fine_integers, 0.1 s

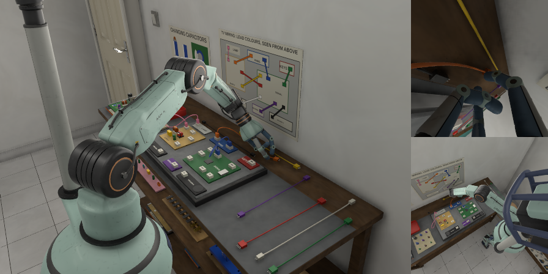R 630 148 23, 25 -57 -78, 31 -72 62, 30, tips 0 28 102, 16 9 146, -21 8 147. Base. Camera -134 -715 758, 43 76 -49, 84 -53 -8
63048,14786,2340,24302,5022,1774,2987,0,2809,10238,1633,852,14643,-2084,791,14653,0,0,0

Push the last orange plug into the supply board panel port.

63779,14101,3546,24140,5432,1937,3000,0,2875,10160,1795,1012,14669,-1784,991,14653,-4,-11,0
